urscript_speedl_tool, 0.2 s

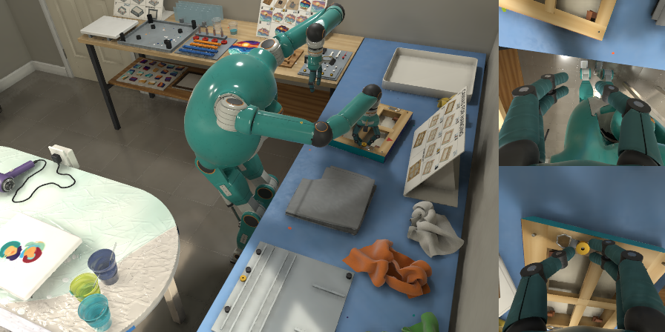R 408 1161 1410, -1 100 -1, -96 0 29, 20, tips 0 -19 145, 12 18 147, -12 18 146. L 208 975 1573, 1 100 0, -34 1 -94, 40, tips 0 29 146, 12 -28 147, -12 -28 147. Base. Camera 2027, -4 67 74, 100 7 0

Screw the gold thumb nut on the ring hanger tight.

speedl(in_tool([-0.003, -0.003, -0.004, -0.01, 0.00, -2.18]), a=5) # right
rq_move(214) # right
set_thumb([0.000, 0.000, 0.000]) # right
set_index([0.000, 0.000, 0.000]) # right
set_middle([0.000, 0.000, 0.000]) # right
speedl(in_tool([0.000, 0.000, 0.000, 0.00, 0.00, 0.00]), a=5) # left
rq_move(173) # left
set_thumb([0.000, 0.000, 0.000]) # left
set_index([0.000, 0.000, 0.000]) # left
set_middle([0.000, 0.000, 0.000]) # left
set_base([0.000, 0.000, 0.00])
